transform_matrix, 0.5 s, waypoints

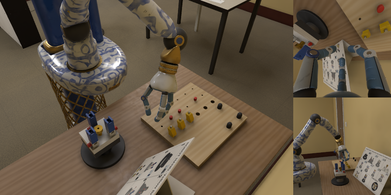R 524 13 137, 18 -48 -86, 92 39 -2, 35, tips 0 -25 146, 22 13 147, -22 13 147. Base. Camera 873 -322 704, -54 45 -71, 66 75 -2
matrix: -0.341 0.922 0.184 0.524 0.789 0.387 -0.477 0.013 -0.511 -0.017 -0.859 0.137; gripper: 0.035; thumb: 0.000 -0.025 0.146; index: 0.022 0.013 0.147; middle: -0.022 0.013 0.147
base: 0.000 0.000 0.000

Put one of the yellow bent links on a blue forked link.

matrix: 0.305 0.922 0.239 0.543 0.936 -0.245 -0.251 0.035 -0.173 0.301 -0.938 0.129; index: 0.021 0.012 0.147
